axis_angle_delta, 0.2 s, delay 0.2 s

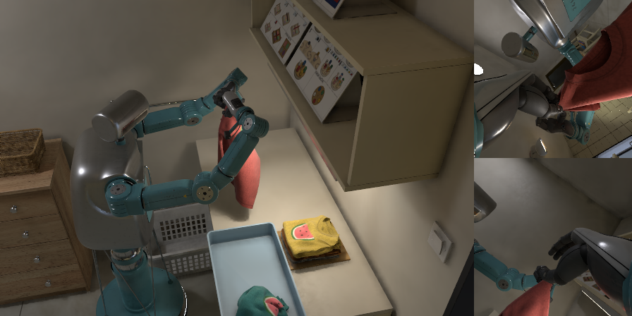R 479 -70 589, -23 78 -58, -16 55 82, 36, tips 15 21 124, 21 73 125, 4 72 125. L 514 5 535, 14 -99 0, 99 14 0, 0, tips 15 -36 125, 23 -49 125, 3 -51 126. Base. Camera 289 -1435 1378, 14 79 -60, 98 -19 -3

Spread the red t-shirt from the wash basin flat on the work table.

right position: 0.7 -3.1 -0.7; rotation: 0.08 0.03 -1.00 8.5; gripper: 3.9; thumb: 0.0 -0.1 0.0; index: 0.0 0.1 0.0; middle: 0.0 0.1 0.0
left position: 0.3 1.1 0.0; rotation: 0.01 -0.01 1.00 6.7; thumb: 0.2 -2.0 -0.7; index: -0.3 1.2 -0.5; middle: 0.1 0.6 -0.4
